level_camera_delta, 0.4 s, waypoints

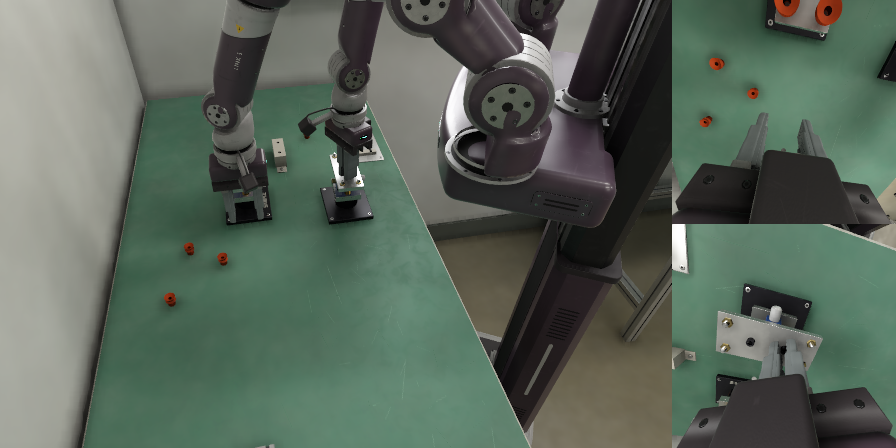R 21 622 831, 0 100 0, 59 0 -81, 9. L -171 607 685, 0 100 0, 98 0 19, 40. Base. Camera 1554, 0 68 73, 100 1 0

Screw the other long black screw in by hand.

R501500501500500500514 L500500500 B500500500
